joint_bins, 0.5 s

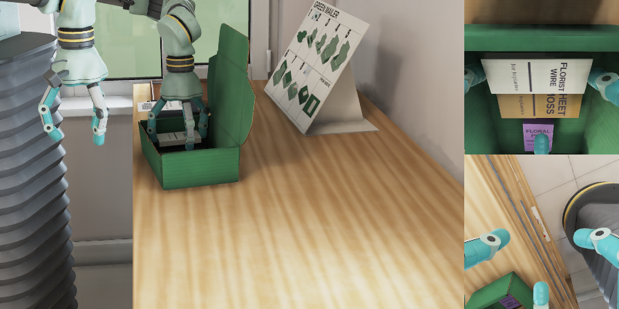R joints 110 48 -111 115 128 -94 -58, 445 -239 950, 0 0 -100, -87 50 0, 74, tips 0 -45 147, 39 23 146, -39 22 147. L joints 76 30 -87 100 -135 103 101, 498 109 829, 3 -5 -100, 45 89 -3, 104, tips 0 58 146, 58 -34 147, -48 -28 146. Torso joints 333. Base. Camera 1042 -1345 1355, -27 90 -34, 96 28 0

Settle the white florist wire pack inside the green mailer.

128 128 128 128 128 128 128 133 128 128 128 128 128 128 128 128 128 132 124 124 124 129 135 125 184 128 128 128 128 128 128 128 128 128 128 128 128 128
